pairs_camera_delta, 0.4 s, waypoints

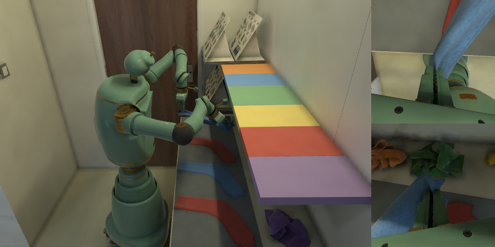R 230 6 1466, 68 48 55, 35 45 -82, 3. L -18 -82 1658, 3 87 49, -21 49 -85, 3. Base. Camera 1767, -3 -87 -49

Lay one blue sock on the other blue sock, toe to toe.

R: position x=+0 y=+0 z=+0 grip=-2 | L: position x=+0 y=+0 z=+0 rotation rx=+0.1 ry=+0.0 rz=+0.0 grip=-2 | base forward=-4 left=-108 turn_left=+0.0
